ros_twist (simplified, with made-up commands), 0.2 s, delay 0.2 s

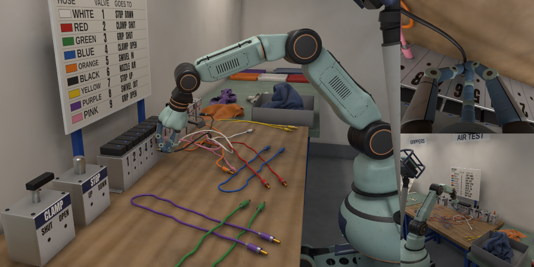R 616 163 57, 35 -7 -93, 19 98 0, 7, tips 0 -16 146, 13 -4 148, 3 3 145. Base. Camera 179 1203 461, 28 -91 -30, -96 -29 -1

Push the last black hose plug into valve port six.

twist: {linear: {x: 0.011, y: -0.001, z: -0.003}, angular: {x: 0.00, y: 0.00, z: 0.00}}
gripper: {position: 0.000}
thumb: {thumb_x: 0.000, thumb_y: 0.000, thumb_z: 0.000}
index: {index_x: 0.000, index_y: 0.000, index_z: 0.000}
middle: {middle_x: 0.000, middle_y: 0.000, middle_z: 0.000}
cmd_vel: {linear: {x: 0.000, y: 0.000}, angular: {z: 0.00}}
